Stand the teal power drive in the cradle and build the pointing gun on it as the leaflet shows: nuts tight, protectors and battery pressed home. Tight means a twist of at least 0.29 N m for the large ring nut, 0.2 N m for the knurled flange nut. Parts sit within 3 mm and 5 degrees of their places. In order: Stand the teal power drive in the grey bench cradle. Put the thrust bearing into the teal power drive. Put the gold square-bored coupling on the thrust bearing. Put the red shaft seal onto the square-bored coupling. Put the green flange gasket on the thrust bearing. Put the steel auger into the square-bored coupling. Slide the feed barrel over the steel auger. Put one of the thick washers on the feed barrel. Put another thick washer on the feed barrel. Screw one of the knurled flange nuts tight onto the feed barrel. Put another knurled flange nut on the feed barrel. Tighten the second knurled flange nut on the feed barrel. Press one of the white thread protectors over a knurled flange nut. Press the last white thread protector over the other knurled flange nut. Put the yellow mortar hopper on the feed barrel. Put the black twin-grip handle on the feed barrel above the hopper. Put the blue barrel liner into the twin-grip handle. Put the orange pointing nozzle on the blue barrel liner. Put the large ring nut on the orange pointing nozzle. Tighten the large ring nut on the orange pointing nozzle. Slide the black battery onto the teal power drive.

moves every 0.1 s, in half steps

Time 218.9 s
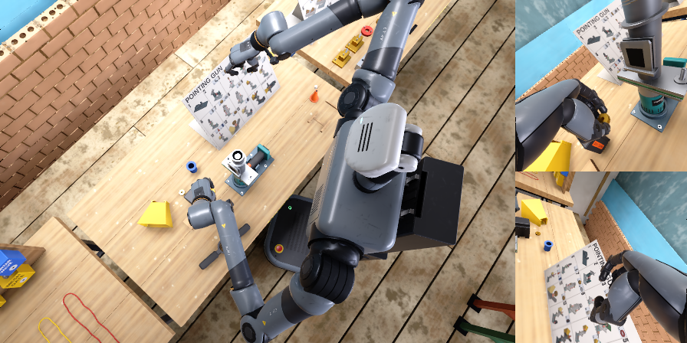C573 R486743417499600500400499494016t517524608i526568609m506544575r487540566e591656415 L459782319515599508538502408015t516468623i525435624m506437625r487458557e503741213

L520440548500536498500
L520440548500536498500
L520438548500538498500
R500500500 L520438548500538500500
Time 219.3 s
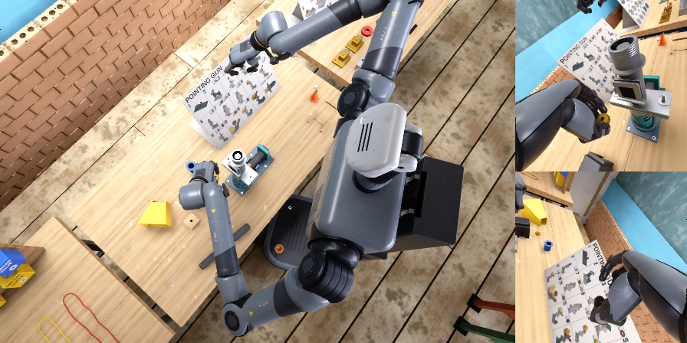C573 R486743417499600500400499494016t517524608i526568609m506544575r487540566e591656415 L464769330517598503510502401015t516468623i525435624m506437625r487458557e491736221

L520438548500536500500
L520440546500536500500
L522440546500536500500
L522440546500536498500
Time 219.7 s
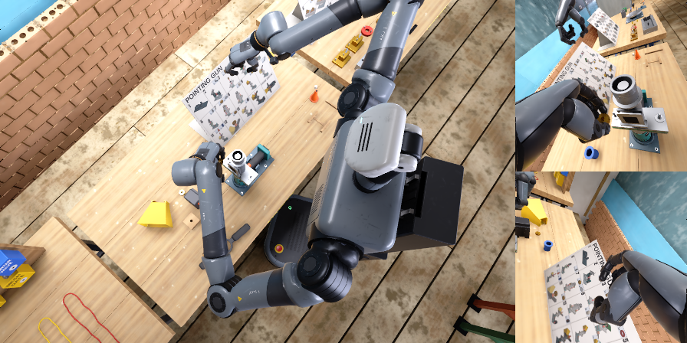C573 R486743417499600500400499494016t517524608i526568609m506544575r487540566e591656415 L468756340517599498482501402015t516468623i525435624m506437625r487458557e481730233

L520444546500538498500
L518454544500536500500
L516482536500534500500
L512516526502532500500
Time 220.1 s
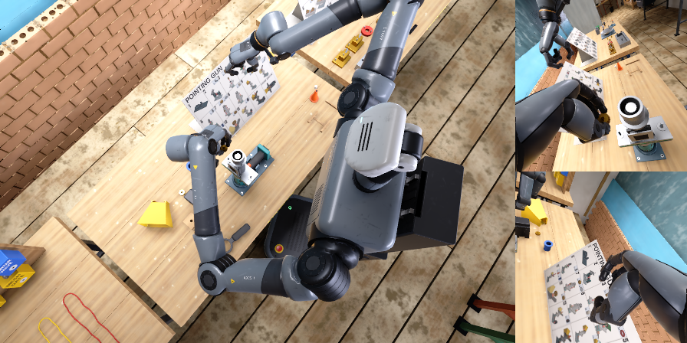C573 R486743417499600500400499494016t517524608i526568609m506544575r487540566e591656415 L472750348516599493456501410015t516468623i525435624m506437625r487458557e475724247

L508552514502530500500
L504576506500528500500
L500582502500522500500
L500572500500516500500
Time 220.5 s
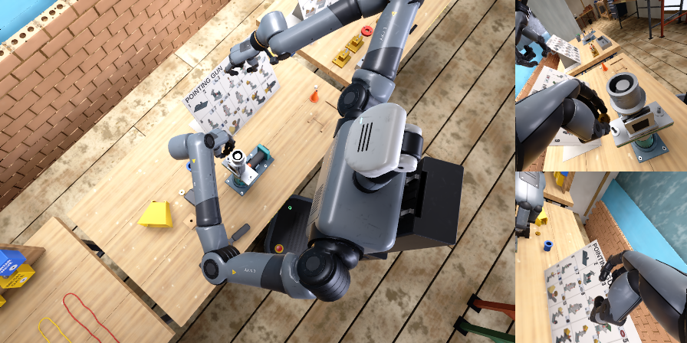C573 R486743417499600500400499494016t517524608i526568609m506544575r487540566e591656415 L473765350515598491440502420015t516468623i525435624m506437625r487458557e477727253

L500552500500510500500
L500534498
L502516498t502490497i500504499m500507497r500499499
hold
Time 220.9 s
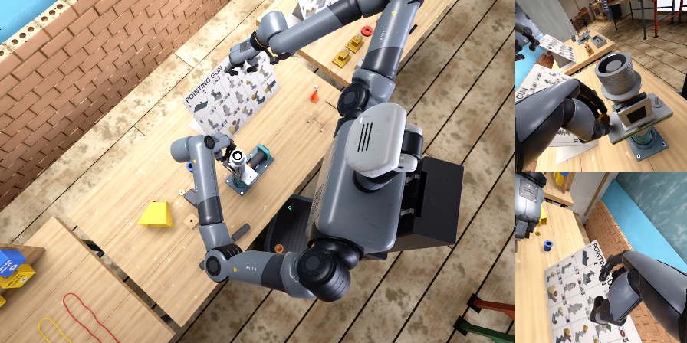C573 R486743417499600500400499494016t517524608i526568609m506544575r487540566e591656415 L473772350515598491437502422015t517468623i525435624m506438624r486457557e478729254

L500500500
hold
hold
L500498500
L500500500500500502500
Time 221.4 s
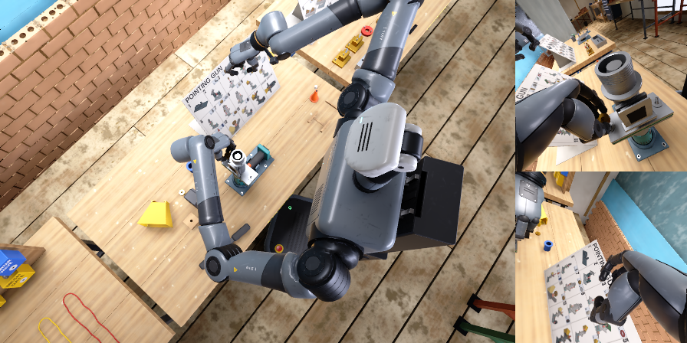C573 R486743417499600500400499494016t517524608i526568609m506544575r487540566e591656415 L473772350514598491437502422015t518468623i525435624m506438624r486457556e478729254

L500502500502500502500
L500504500502500502500t500490497
L498506500502500502500
L500510500
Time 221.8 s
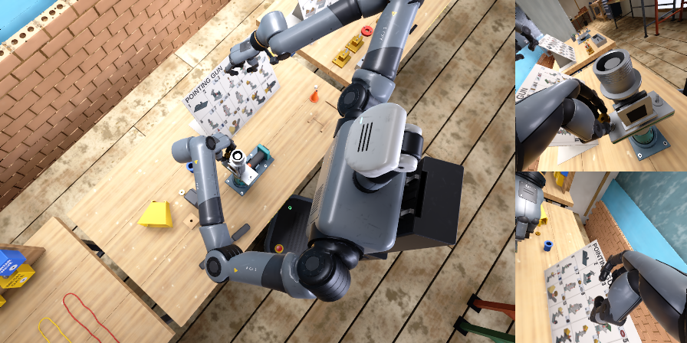C573 R486743417499600500400499494016t517524608i526568609m506544575r487540566e591656415 L472773350513599492437502422015t517468623i525435624m506438624r486457556e479729254

L500510500
L500510500
L500510500
L500510500
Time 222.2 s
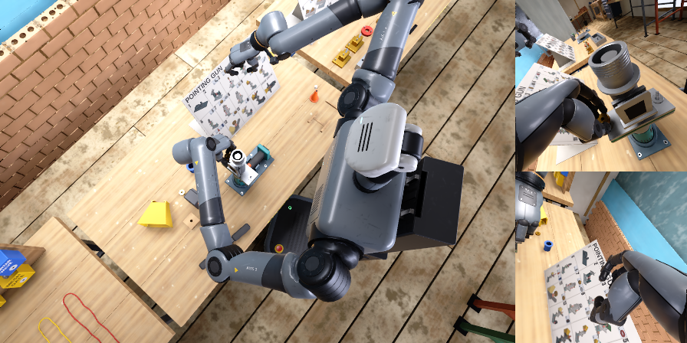C573 R486743417499600500400499494016t517524608i526568609m506544575r487540566e591656415 L472775350513599492437502422015t517468623i525435624m506438624r486457556e479730254

L500510500
L500512500
L500512500
L500510500
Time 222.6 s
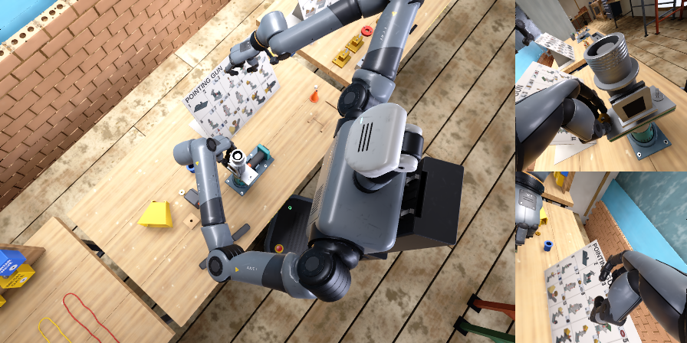C573 R486743417499600500400499494016t517524608i526568609m506544575r487540566e591656415 L472778350513599492437502422015t517468623i525435624m506438624r486457556e480731254

L500510498
L500508500
L500498500
hold
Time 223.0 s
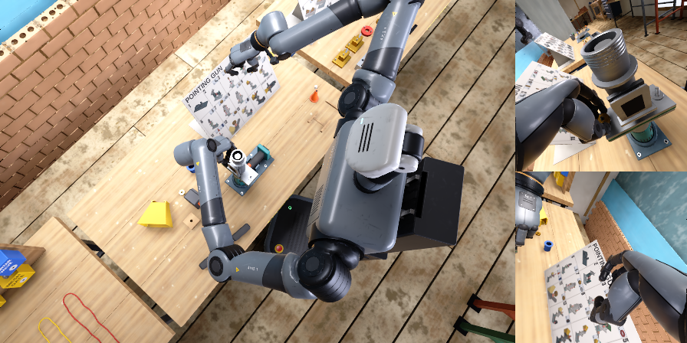C573 R486743417499600500400499494016t517524608i526568609m506544575r487540566e591656415 L473778350513599492437502422015t517468623i525435624m506438624r486457556e480731254

hold
hold
hold
Lt499490497
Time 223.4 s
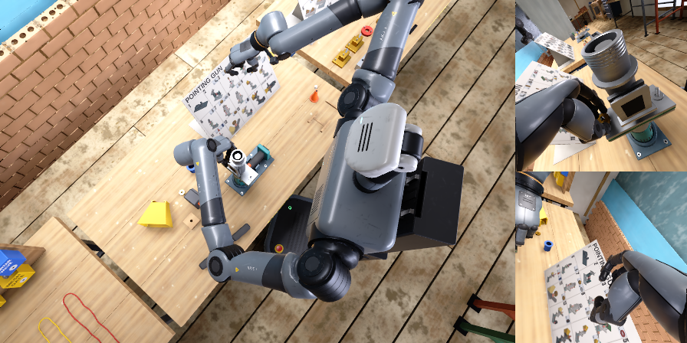C573 R486743417499600500400499494016t517524608i526568609m506544575r487540566e591656415 L473778350513599492438502422015t517468623i525435624m506438624r486457556e480731254

L500500500500514500500t499488497i500505499
L500500502500554500500
L500502502500590500500m500507497
L502502504500602500500i500506499e495438610
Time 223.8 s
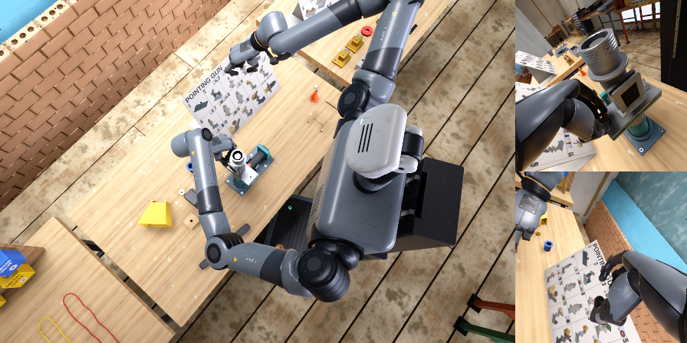C573 R486743417499600500400499494016t517524608i526568609m506544575r487540566e591656415 L472778350509599488413502450014t516467623i525435624m506438624r486457556e478725265

L502500502498588500500t500492498i500504499m500505498e502438598
L502502500496548502500t500498500i500501500m500501500
L502504498496498502500t500501500i500499500m500499500
L500504498498444502500t500501500i500498500m500498500
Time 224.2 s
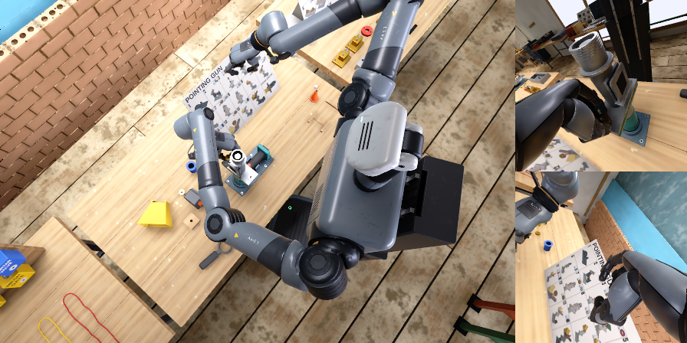C573 R487743417499600499400499494016t517524608i526568609m506544575r487540566e591656415 L473779350503599484401501485017t516469624i525434625m506438624r486457556e478718277

L498504498500408502500t500501499i500497500m500497500
L498502496500394500500t500501499i500497500m500497500e489542380
L500498496502390498500t500497499i500502500m500501500
L502498496502390500500t501499500r500503511
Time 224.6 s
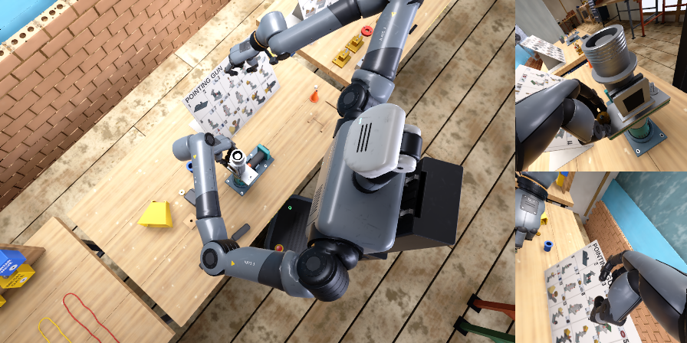C573 R486743417499600499400499494016t517524608i526568609m506544575r487540566e591656415 L472779350513599489437500422020t516470623i525432625m506435624r486457556e477726255

L502498498502406500500t501498500i500501500m500501500r500503510
L504498500504448498500t501493498i500503499m500502499r500501506
L502498502504498498500t502488497i500505499m500504499r500499498
L502500504500554500500r500500497
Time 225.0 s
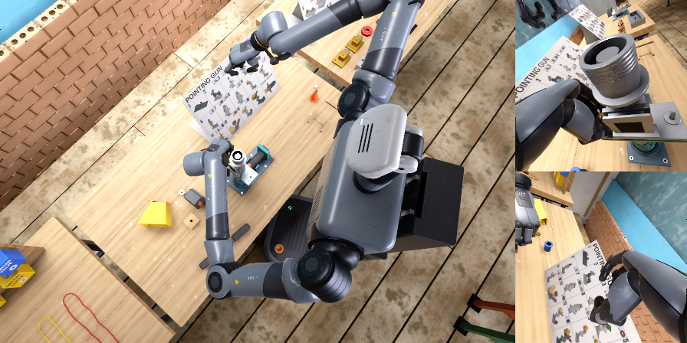C573 R486743417499600500400499494016t517524608i526568609m506544575r487540566e591656415 L473779350516599496472501404017t516469623i525435624m506436624r487459564e479730244

L502500504500592500500t502488497m500505498r500500497
L504498504500604500500i500506498r500500497
L504498504500606500500t500490497
L504498502500608500500t500491497i500505498m500503499r500500497
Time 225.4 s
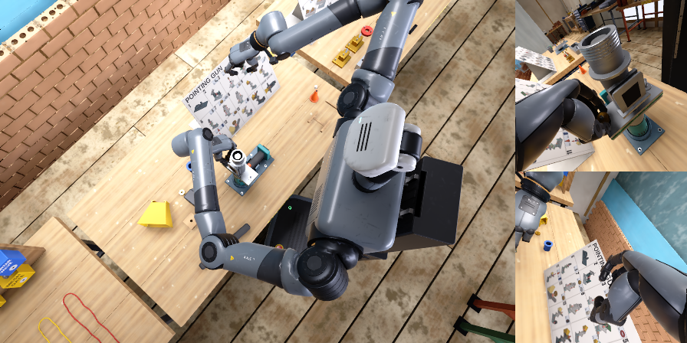C573 R486743417499600500400499494016t517524608i526568609m506544575r487540566e591656415 L473779350509599486414500448015t517468623i525435624m506437623r487459560e476722265

L504498500500594500500t500494499i500503500m500502500r500500499
L504498500498550500500t500498500i500501500m500501500r500500501
L502498498498498500500t501500500i500499500m500499500
L500500496500446500500t501501500i500498500m500498500
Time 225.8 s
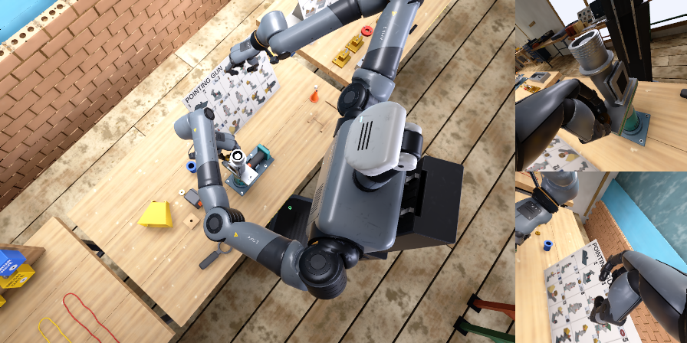C573 R486743418499600499400499494016t517524608i526568609m506544575r487540566e592656415 L473779351503599484401501484017t517470624i525435624m506437624r487459560e478717277

L498500496500408500500t500501499i500497500m500497500
L498500496500394500500t501501499i500497500m500497500e489540382
L500500496500392500500t500499500i500503500m500501501r500501506
L500500498500392500500t500496500i500502500m500501500
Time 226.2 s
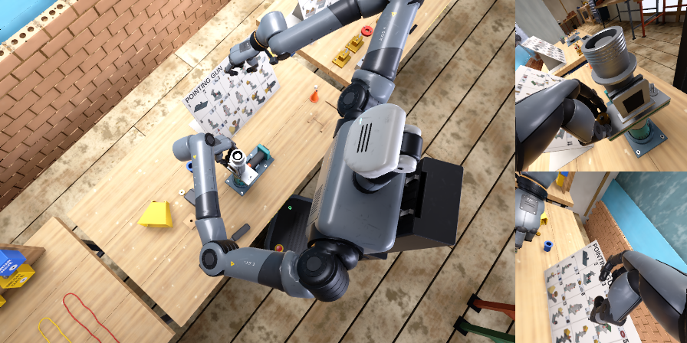C573 R486743417499600500400499494016t517524608i526568609m506544575r487540566e591656415 L473779350513599489437500422021t517471623i525432624m506434624r487460562e476725254

L500500498502406500500t500501500i500499500m500500501
L502498500504448500500t500501500i500500501m500501500
L502500500502500500500t501495499i500502500m500503499
L500502502500554500500t501490498i500506499m500505498r500500497
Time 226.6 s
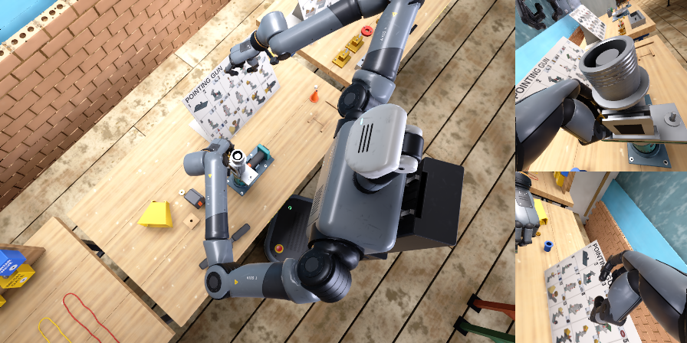C573 R486743417499600500400499494016t517524608i526568609m506544575r487540566e591656415 L473779350516599496471501404020t517471623i525434625m506436625r487460566e478729244

L500502504500590500500
L500500504500604500500r500500497
L502498502500608500500t499491497m500505498r500500497
L502500502500608500500t499489497i500504499r500500497
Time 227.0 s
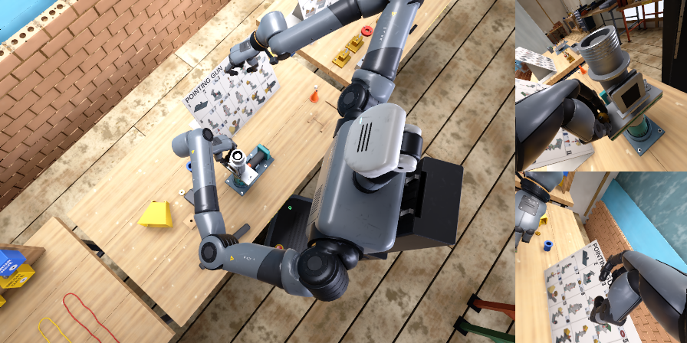C573 R486743417499600500400499494016t517524608i526568609m506544575r487540566e591656415 L473779350509599487414501448016t518469623i525436624m506436624r487460563e475721264

L502498502498594500500t500493498i500502499m500504499r500500499
L502498500498550500500t500499500i500501500m500501500r500500501
L502500500498500500500t500501500i500499500m500499500r500500502
L500500498500446502500t500501500i500498500m500498500
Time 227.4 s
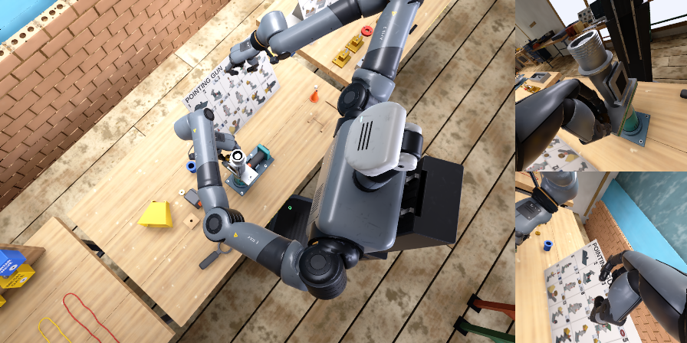C573 R486743417499600499400499494016t517524608i526568609m506544575r487540566e592656415 L473779350503599484401501484018t518470623i525436624m506436624r487460562e478717277

L498500498500408502500t500501500i500497500m500497500
L498500496500394500500t500502500i500497500m500497500e487538382
L498500496500392500500t499500500i500502500m500502500r500500504
L500500496500392500500t499495499i500502500m500502500r500500503
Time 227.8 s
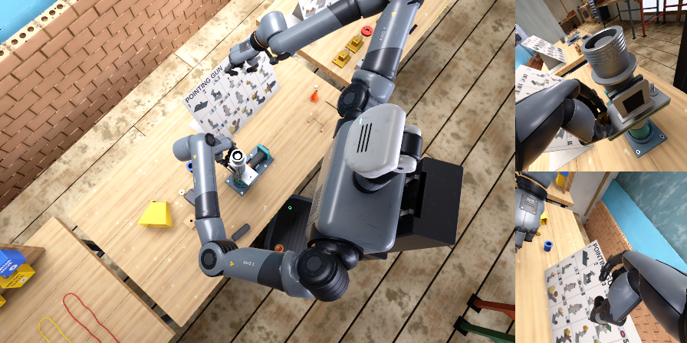C573 R486743417499600500400499494016t517524608i526568609m506544575r487540566e591656415 L473779350513599489438499422022t518472623i525433624m506434624r487460564e475725254

L502500498502406500500t500490498i500504499m500504499r500499500
L502500500504450500500t501487497i500505499m500505498r500500497
L502500502502502500500r500500497
L500500504500554500500i500505499r500500497
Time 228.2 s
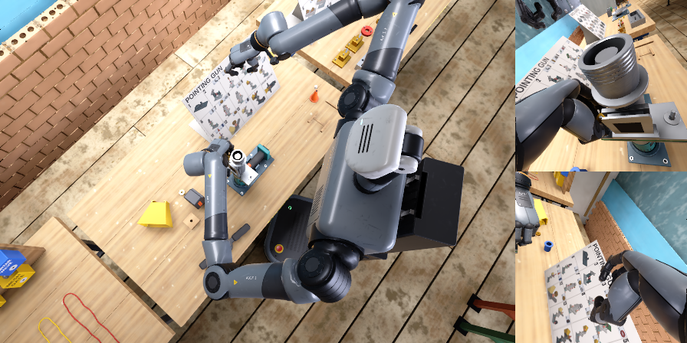C573 R486743417499600500400499494016t517524608i526568609m506544575r487540566e591656415 L473779350516599496471500404015t516468623i525435624m506437623r487460563e478728243

L500500504500590500500t502491498r500500497
L502500504500606498500t501490497i500506498m500504499
L504500504500610498500r500500497
L504500502500610500500t500491497m500503499
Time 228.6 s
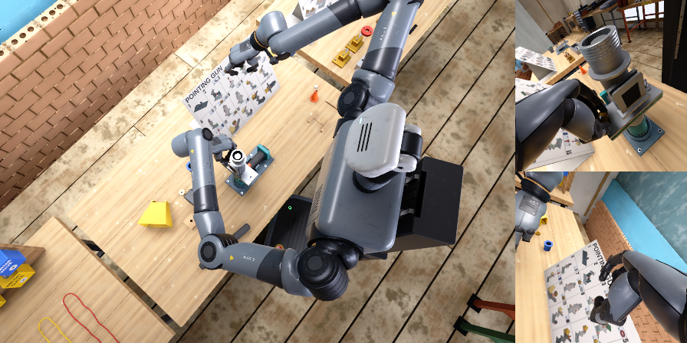C573 R486743417499600500400499494016t517524608i526568609m506544575r487540566e592656415 L473779350509599486414501448015t518468623i525436624m506438623r487460560e475721265

L504498500500594500500t500494498i500503499m500502499
L502498500498550500500t500498500i500501500m500501500r500500501
L502498498498500500500t501500500i500499500m500499500r500500502
L500500498500446502500t500501500i500498500m500498500
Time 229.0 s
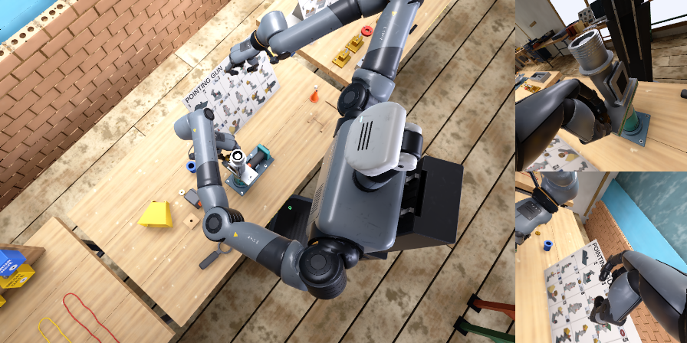C573 R486743417499600499400499494016t517524608i526568609m506544575r487540566e592656415 L473779351503599484401501484017t518470623i525435624m506438623r487460560e478717277

L498502496500408502500t500501500i500497500m500497500e478532400
L498500494500396500500t500501499i500497500m500496500
L500500496500392498500t499500500i500502500m500500501r500500506
L500500498500392500500t499497500i500500501m500500501
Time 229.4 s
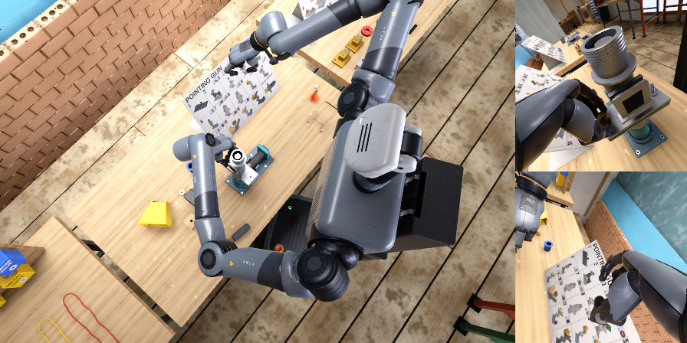C573 R486743417499600500400499494016t517524608i526568609m506544575r487540566e591656415 L473779350513599489438500422021t517471623i525433624m506434624r487460562e475724254

L502500498502408500500t500492499i500502500m500503500r500500503
L502500498504450500500t500499500m500502500r500500502
L502502500502500500500t501498500m500501500r500500501
L502502504500554500500t502493498i500503499m500502499r500500499
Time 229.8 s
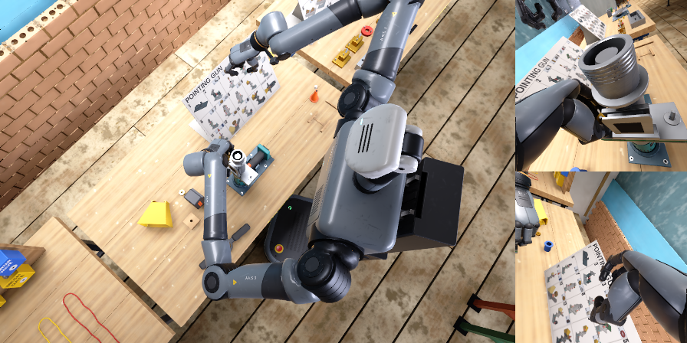C573 R486743417499600500400499494016t517524608i526568609m506544575r487540566e591656415 L473779350516599496472501404018t516470623i525434624m506436624r487460566e477727243

L500502504498592500500t502488497i500505499m500504498r500500497
L500500504500606500500i500505499m500505498
L502498504500606498500t500489497i500505499r500500497
L504498502500608500500t499489497r500500497
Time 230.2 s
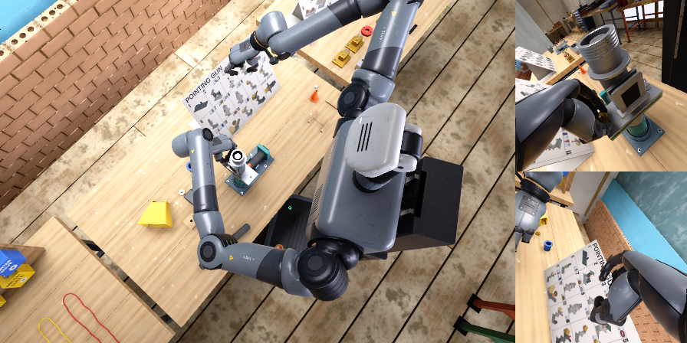C573 R486743417499600500400499494016t517524608i526568609m506544575r487540566e591656415 L473780350509599486415501448015t518468623i525436624m506437623r487460563e475720265

L504498502500596500500r500500497
L502496500498554500500t499490497r500500497
Lt499491497i500504499r500500497
Lt499492497i500503499m500503499r500499497
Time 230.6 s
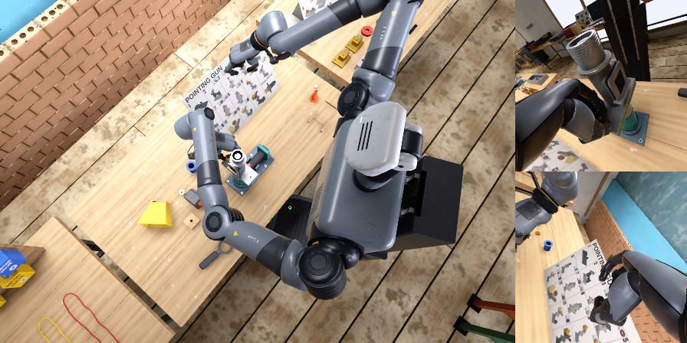C573 R486743417499600499400499494016t517524608i526568609m506544575r487540566e591656415 L473780350503599484401501490015t517468623i525436624m506437624r487460559e478716279

Lt499493498i500502500
L502498500t500496499i500501500m500501500
L502498500500498500500t501499500m500501500r500501501
L500498500500482500500t501500500i500499500m500500499
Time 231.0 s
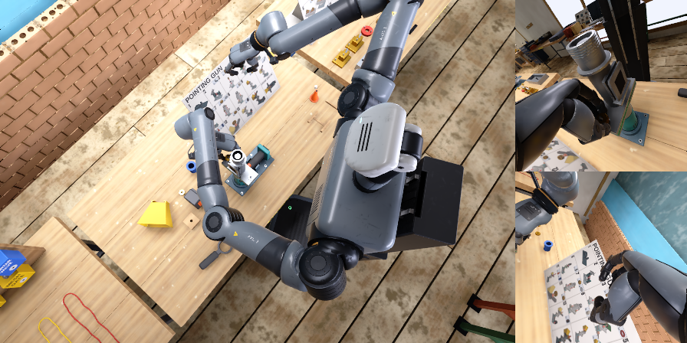C573 R486743417499600500400499494016t517524608i526568609m506544575r487540566e591656415 L473779350502599484401501489017t516469623i525436624m506436624r487459558e478716279

L500500500500442500500t500501500i500498500m500499500
L498500498500408502500t500501500i500498500m500498500e474528400
L498500494500396500500t500501500i500497500m500497500
L498500494502394500500t501499500i500502500m500501501r500500508
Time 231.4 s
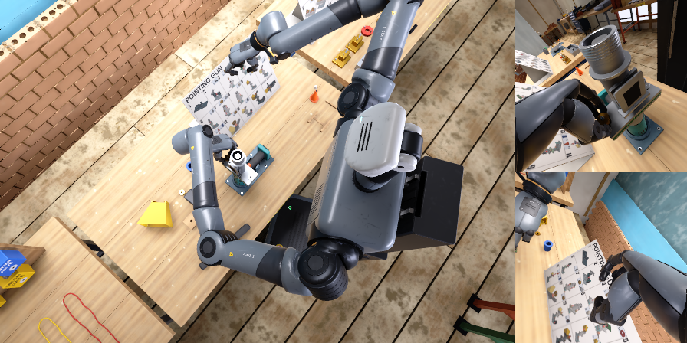C573 R486743417499600499400499494016t517524608i526568609m506544575r487540566e591656415 L473779350511599487423500436021t516471623i525433624m506435624r487460558e474721260

L500500496502392500500t501496499i500502500m500501500
L502500498502406500500t501491498i500504499m500504499r500499504
L502500500502450500500t501488497i500505499m500505498r500499498
L500500502502500500500t502488497r500500497
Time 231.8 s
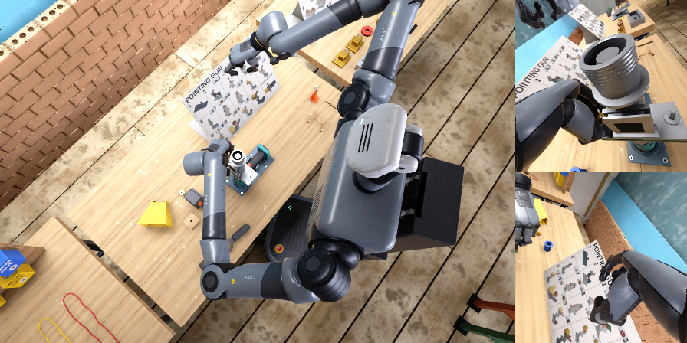C573 R486743417499600500400499494016t517524608i526568609m506544575r487540566e591656415 L473779350516599496475500403017t516469623i525435624m506436624r487459564e477726242

L500502502500554500500i500504499r500500497
L502500504500592500500t502488497i500505499m500505499r500500497
L504500504500606500500i499506498
L504500502500608500500t501489497r500500497
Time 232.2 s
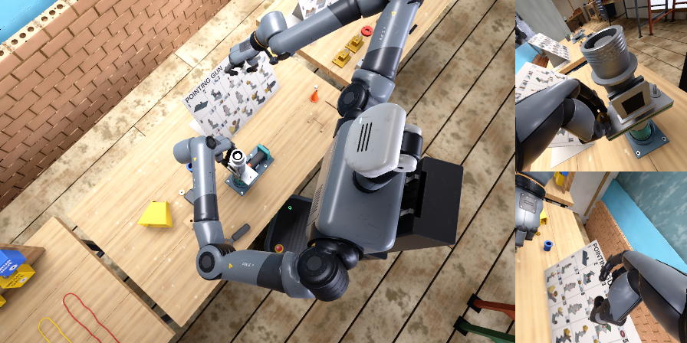C573 R486743417499600500400499494016t517524608i526568609m506544575r487540566e591656415 L473779350511599489427501432015t517468623i525435624m506438624r487459560e474721258

L504500500498608500500t501491498i500505499m500503499
L504500500498592500500t501494498i500503499m500502499
L504500498498550500500t500498500i500501500m500501500r500500501
L502500498498500500500t500500499i500499500m500499500r500500502
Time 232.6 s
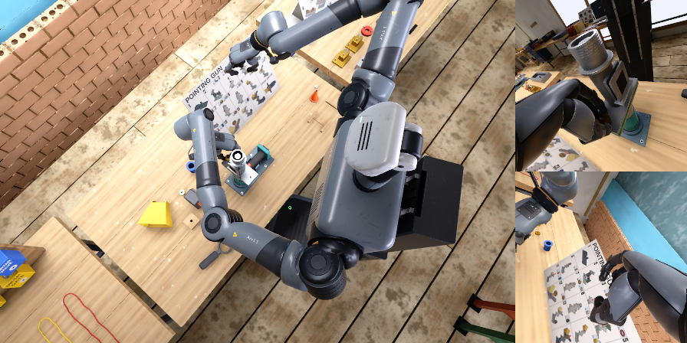C573 R486743418499600499400499494016t517524608i526568609m506544575r487540566e592656415 L473779351503599484401501488016t517470623i525435624m506438624r487460559e477715278

L498500496498446502500t499500500i500498500m500498500
L498502496500408502500t500500499i500497500m500497500e474528396
L498502494500394500500t500501500i500497500m500497500
L498500494500392500500t501500500i500503500m500499500r500500506
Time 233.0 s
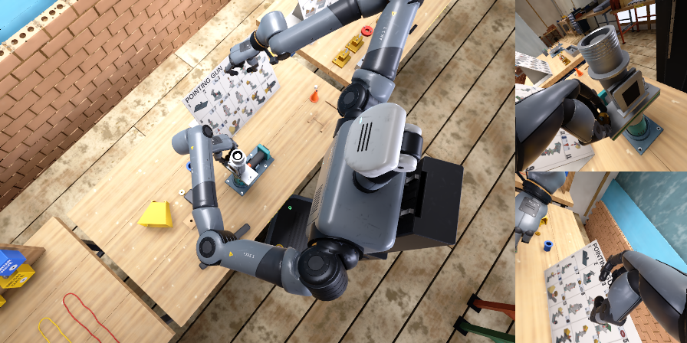C573 R486743417499600499400499494016t517524608i526568609m506544575r487540566e591656415 L473779350511599487423500436021t517471623i525433624m506435624r487460560e474720260

L498500498500390500500t500496500i500501500m500501500
L502500498502404500500t500500501i500499500m500499500r500500505
L502498498504448500500t500499500i500499500m500499500
L502500500502500500500t501495499i500503500m500502500r500500499
